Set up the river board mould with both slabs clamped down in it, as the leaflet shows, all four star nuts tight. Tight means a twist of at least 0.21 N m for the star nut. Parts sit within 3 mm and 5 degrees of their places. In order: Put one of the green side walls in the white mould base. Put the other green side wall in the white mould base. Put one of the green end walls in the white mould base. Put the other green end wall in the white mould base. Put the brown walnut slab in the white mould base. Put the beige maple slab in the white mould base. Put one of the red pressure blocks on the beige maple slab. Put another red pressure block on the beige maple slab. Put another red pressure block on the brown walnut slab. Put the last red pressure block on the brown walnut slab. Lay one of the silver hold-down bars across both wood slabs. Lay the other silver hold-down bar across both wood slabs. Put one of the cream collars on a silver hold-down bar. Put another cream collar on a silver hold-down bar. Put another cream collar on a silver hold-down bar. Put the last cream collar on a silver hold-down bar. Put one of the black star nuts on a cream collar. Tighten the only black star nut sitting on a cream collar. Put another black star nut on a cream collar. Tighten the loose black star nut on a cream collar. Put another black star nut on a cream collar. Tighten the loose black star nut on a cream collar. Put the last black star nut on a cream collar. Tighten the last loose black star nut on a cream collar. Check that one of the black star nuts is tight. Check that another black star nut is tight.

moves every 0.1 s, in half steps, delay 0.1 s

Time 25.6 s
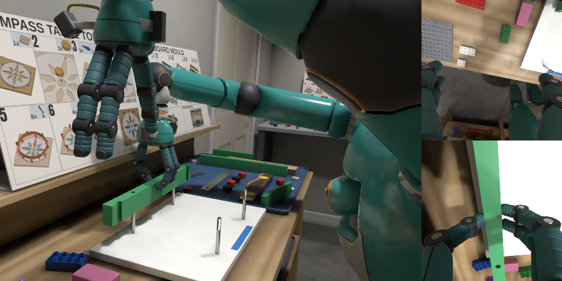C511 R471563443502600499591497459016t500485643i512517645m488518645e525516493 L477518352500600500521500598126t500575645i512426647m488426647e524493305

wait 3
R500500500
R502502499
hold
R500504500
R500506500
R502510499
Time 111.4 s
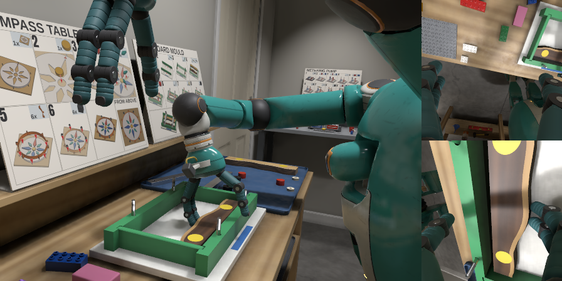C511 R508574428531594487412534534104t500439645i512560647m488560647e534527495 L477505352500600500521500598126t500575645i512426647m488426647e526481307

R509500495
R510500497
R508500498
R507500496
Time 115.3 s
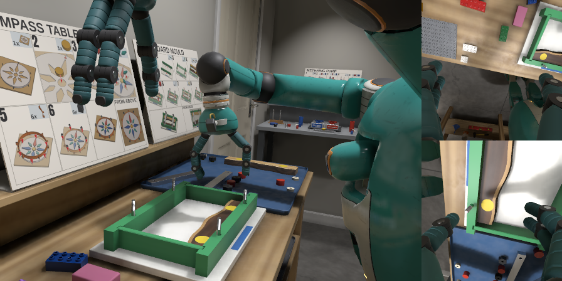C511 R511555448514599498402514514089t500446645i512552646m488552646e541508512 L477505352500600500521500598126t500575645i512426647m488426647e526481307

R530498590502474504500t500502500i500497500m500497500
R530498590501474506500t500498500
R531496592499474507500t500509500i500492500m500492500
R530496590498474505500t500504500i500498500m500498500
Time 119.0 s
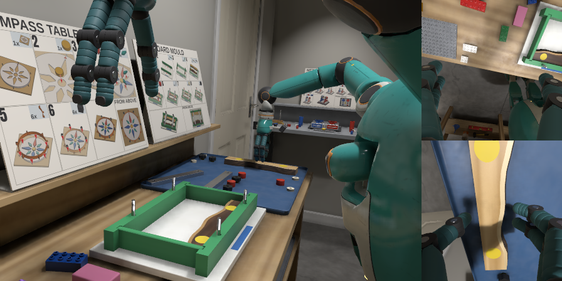C511 R556577580500600500458500409056t500463646i512536646m488536647e618492547 L477505352500600500521500598126t500575645i512426647m488426647e526481307

R502522499
R500524500501500502500t500501500
R501522502i500499500m500499500
R503518501
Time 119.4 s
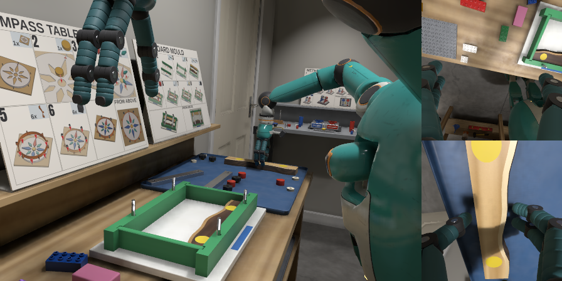C511 R557581580500600500458500409055t500464646i512536646m488536647e617494548 L477505352500600500521500598126t500575645i512426647m488426647e526481307

R503514501
R502510499
hold
hold
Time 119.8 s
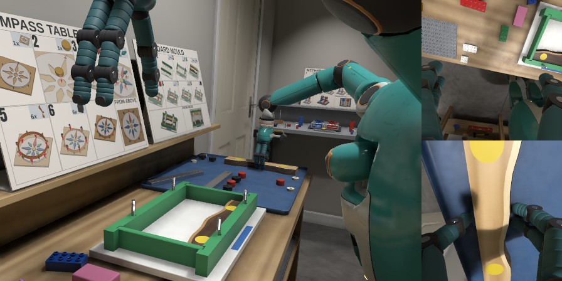C511 R557584580500600500458500409054t500464646i512535646m488535647e617495548 L477505352500600500521500598126t500575645i512426647m488426647e526481307

Rt500504500i500496500m500496500
Rt500505500i500495500m500495500
Rt500505500m500495500
Rt500505500i500499500m500495500
Rt500505500i500501500m500495500
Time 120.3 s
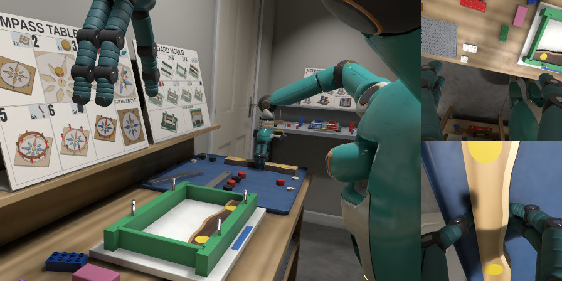C511 R557584580500600500458500409045t500469646i512531646m488530647e617495548 L477505352500600500521500598126t500575645i512426647m488426647e526481307

Rt500501500m500495500
Rt500507498i500495499m500495499
Rt500520493i500484496m500484495
Rt500532486i500474493m500475491
Rt500534484i500473492m500472490
Rt500534484i500473492
R500500500t500534485
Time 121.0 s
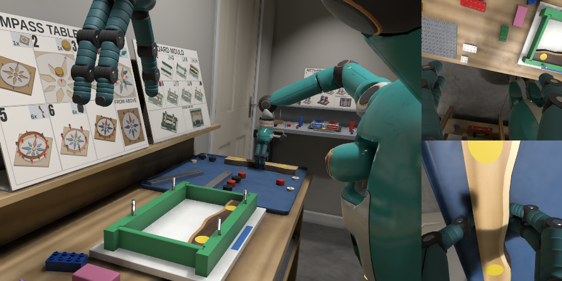C511 R557584580500600500458500409040t500473645i512530646m488528646e617495548 L477505352500600500521500598126t500575645i512426647m488426647e526481307

Rm500472490
Rt500533485
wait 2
R498492501
R498482501
R498466501
R500452496502498499500
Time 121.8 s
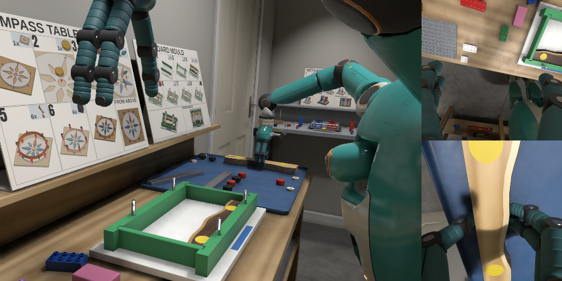C511 R557582581500600500458500409039t500473645i512530646m488528646e617494548 L477505352500600500521500598126t500575645i512426647m488426647e526481307

R494434485500494500500
R489428470500490500500
R478446448500480500500
R471468430500474500500
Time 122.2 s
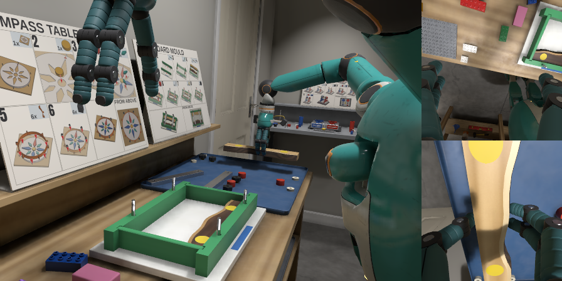C511 R555568576500600501464501407039t500473645i512530646m488528646e620489546 L477505352500600500521500598126t500575645i512426647m488426647e526481307

R467478422500472500500
R466478421500470500500
R466480421499468498500
R468484424499470498500
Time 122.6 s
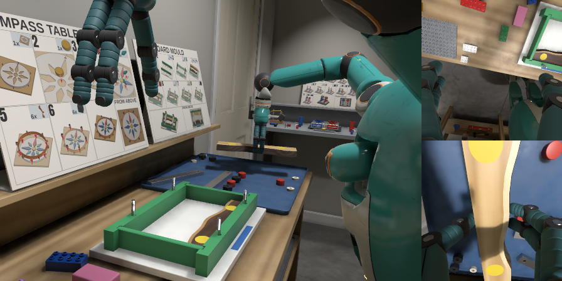C511 R548563559500600501486501401039t500473645i512530646m488528646e620488546 L477505352500600500521500598126t500575645i512426647m488426647e526481307

R467484422498470501500
R466484421498470501500
R466484421500470500500
R467486422500470500500e459518508
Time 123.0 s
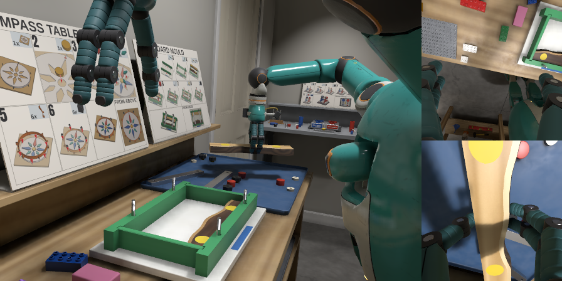C511 R540560541500600501509501400039t500473645i512530646m488528646e615491547 L477505352500600500521500598126t500575645i512426647m488426647e526481307

R464488422497470499500
R462490421498470501500
R462502421499470498500
R458496423500470500500
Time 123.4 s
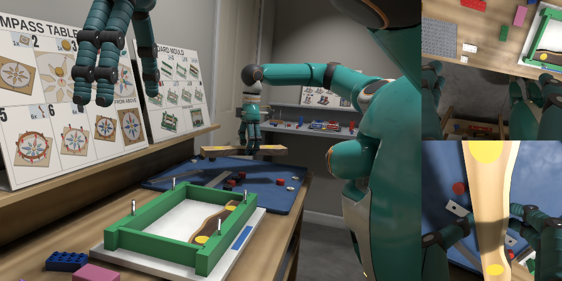C511 R532558524500600500532500405039t500473645i512530646m488528646e604497549 L477506352500600500521500598126t500575645i512426647m488426647e527480307

R459496420498470501500e426524491
R461496419498470501500
R460498422500470500500
R456494423501470502500
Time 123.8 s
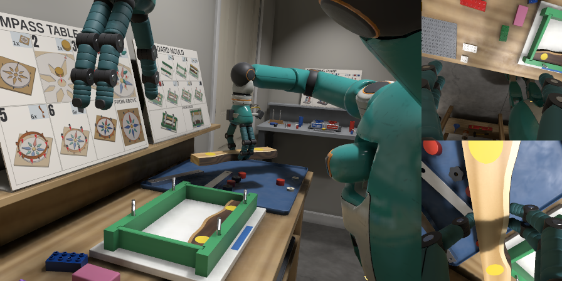C511 R523557506500600500553500415039t500473645i512530646m488528646e588503547 L477506352500600500521500598126t500575645i512426647m488426647e526482307

R460502422500472500500
R462502421500472500500
R460500422498470501500
R459498420498470501500e428508451
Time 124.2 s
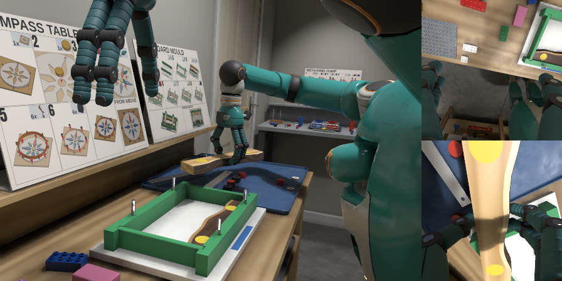C511 R514558489500600501571500429039t500473645i512530646m488528646e570509540 L477505352500600500521500598126t500575645i512426647m488426647e526481307

R459498420500472500500
R461496423500472500500
R463500423500474500500
R462498421498478501500
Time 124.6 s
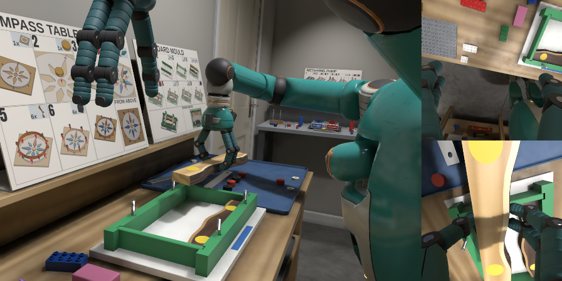C511 R505557471501600500585500447039t500473645i512530646m488528646e554511529 L477505352500600500521500598126t500575645i512426647m488426647e526481307

R463500423498484501500
R462502421500486500500
R463500420501488502500
R464500422499492503500e459492429
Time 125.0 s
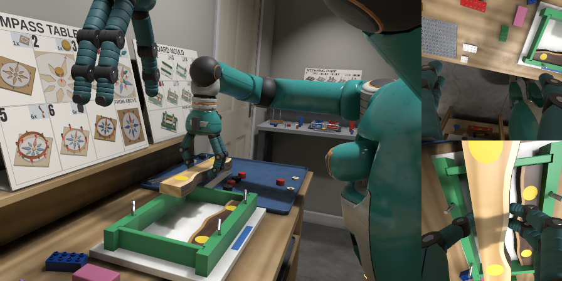C511 R497558453501600500591499458039t500473645i512530646m488528646e542512514 L477505352500600500521500598126t500575645i512426647m488426647e526481307

R467510427498492501500
R469524435500492500500
R482540460
R495544489
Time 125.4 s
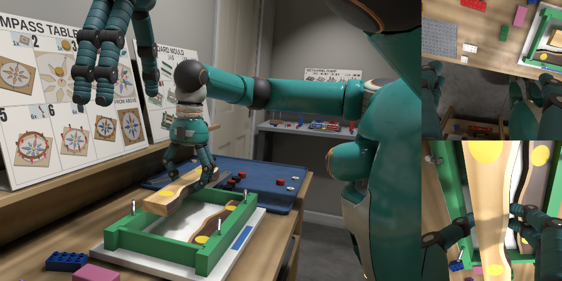C511 R490562438501600501593499463039t500473645i512530646m488528646e534512498 L477505352500600500521500598126t500575645i512426647m488426647e526481307

R499536503
R499524503
R500510500
hold
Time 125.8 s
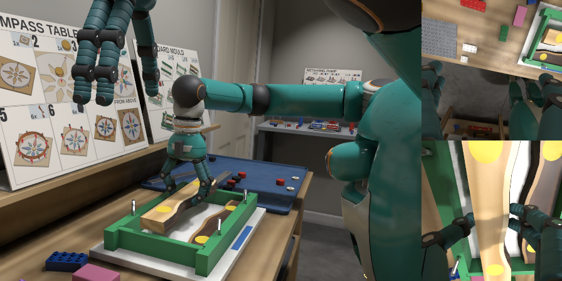C511 R489569438500600501593500463039t500473645i512530646m488528646e534517497 L477505352500600500521500598126t500575645i512426647m488426647e526481307

Rt500532487i500472491
hold
hold
R496500502
R496500505497502499500
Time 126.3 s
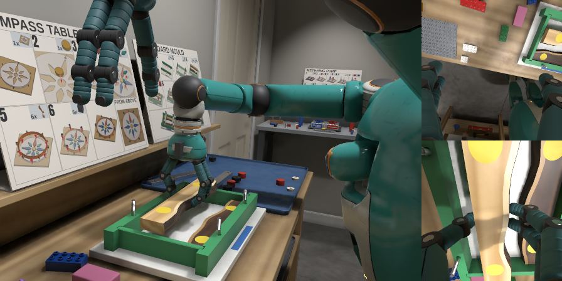C511 R489569438500600500593500463039t500473645i512530646m488528646e534517497 L477505352500600500521500598126t500575645i512426647m488426647e526481307

R496502505496502497500
R496502505498502496500
hold
hold
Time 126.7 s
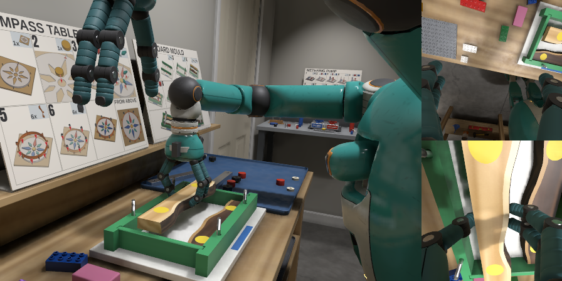C511 R488570439502600499592498462039t500473645i512530646m488528646e534517498 L477505352500600500521500598126t500575645i512426647m488426647e526481307

R500498500
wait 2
R500500500
R500502500
R502504499
R502504499
R500504500
